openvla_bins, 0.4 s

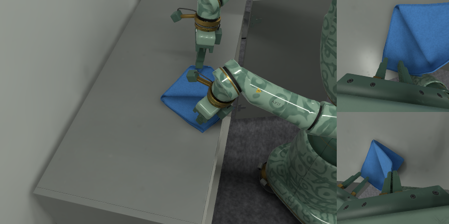R 91 -144 991, -9 73 68, 4 -68 73, 2. L 102 12 945, -20 41 89, 71 -56 42, 28. Camera 1613, -6 -65 -76

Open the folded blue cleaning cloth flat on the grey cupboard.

128 128 128 128 128 128 7 128 129 129 128 128 128 66
